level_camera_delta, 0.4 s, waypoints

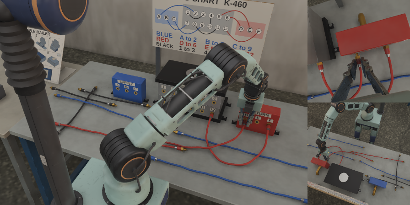R 409 854 980, 9 97 23, 93 0 -36, 18. Base. Camera 1782, 0 61 80, 100 0 0

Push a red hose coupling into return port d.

R506500516501500500482 B500500500
